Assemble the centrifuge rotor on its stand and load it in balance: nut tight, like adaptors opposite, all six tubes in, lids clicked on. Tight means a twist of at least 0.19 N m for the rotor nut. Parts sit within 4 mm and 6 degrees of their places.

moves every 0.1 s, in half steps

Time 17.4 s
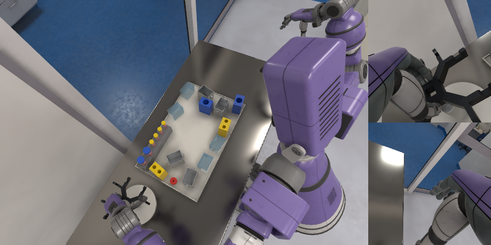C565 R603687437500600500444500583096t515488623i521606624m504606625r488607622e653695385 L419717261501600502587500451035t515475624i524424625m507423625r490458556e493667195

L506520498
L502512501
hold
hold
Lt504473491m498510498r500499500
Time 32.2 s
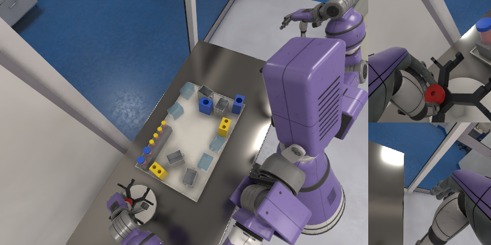C565 R603687437500600500444500583096t515488623i521606624m504606625r488607622e653695385 L418722261499600498576500435022t512473624i524434626m507437625r490457555e492674196

L502502508501592498500
L504502507501598496500
L504502507501602496500t509478493
L506502507501606496500
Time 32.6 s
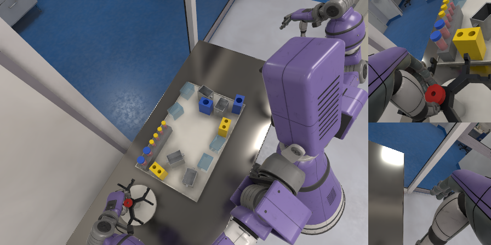C565 R603687437500600500444500583096t515488623i521606624m504606625r488607622e653695385 L418722262498600499505499400022t514473624i524434626m507438625r490457555e483669203

L506502507501612496500e427462591
L506502507499614496500e428476609
L508502506498614499500e430486617
L509504503499614496500
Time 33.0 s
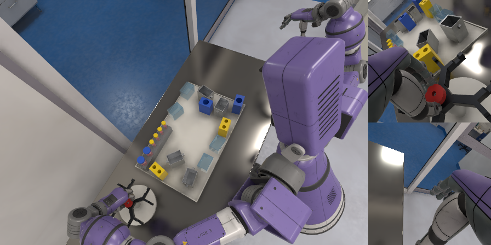C565 R603687437500600501444500583096t515488623i521606624m504606625r488607622e653695385 L418722263498600500437499422022t515474624i524434626m507439624r490457555e469664224

L509502502499614496500i497515495m499503499
L509502502498614499500
L508502500498610499500
L506502498497578497500
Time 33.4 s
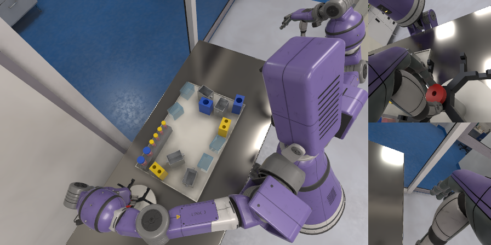C565 R603688437500600500444500583096t515488623i521606624m504606625r488607622e653695385 L419722263499600502400499503022t518474624i523434626m506440624r490457555e462664243

L504502499497530497500
Lt502477493m500501500
hold
Lt502480495i499513496
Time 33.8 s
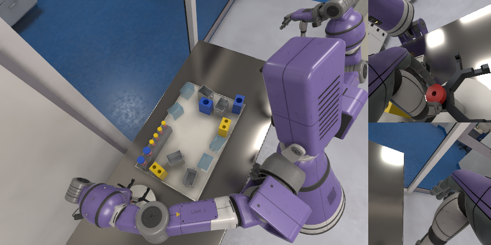C565 R603687437500600500444500583096t515488623i521606624m504606625r488607622e653695385 L419722263500600501400499509022t516474624i523434626m506439625r490457555e462664245

L502500499t502492498i499505498m500501499
Lt501500500i500499500m500500499e501492504
L502498499t501501500m500499500
L500496500500496500500t502501500i500498500m500498500
